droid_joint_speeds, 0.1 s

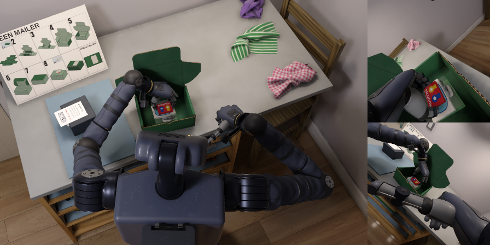R joints 24 54 -18 144 57 -82 24, 403 -174 977, 11 8 -99, 82 56 13, 17, tips 122 1 31, 20 37 110, 7 28 98, -5 28 97, -26 40 96. L joints 45 19 -38 84 64 -81 -37, 566 49 864, 0 -2 -100, -26 97 -2, 53, tips 15 -10 124, 21 -78 125, 4 -78 125, -13 -71 121, -27 -74 109. Torso joints 671. Base. Camera -381 -42 2307, 52 1 -86, 2 -100 0

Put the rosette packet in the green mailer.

[0.00, 0.00, 0.00, 0.00, 0.00, 0.00, 0.00, 0.83, 0.000, 0.000, 0.000, 0.000, 0.000, 0.000, 0.000, 0.000, 0.000, 0.000, 0.000, 0.000, 0.000, 0.000, 0.000, 0.00, 0.00, 0.00, 0.00, 0.00, 0.00, 0.00, 0.59, -0.002, 0.054, 0.014, 0.004, -0.030, 0.007, -0.001, -0.025, 0.008, 0.000, 0.000, 0.000, 0.000, 0.000, 0.000, 0.000, 0.000, 0.000, 0.00]
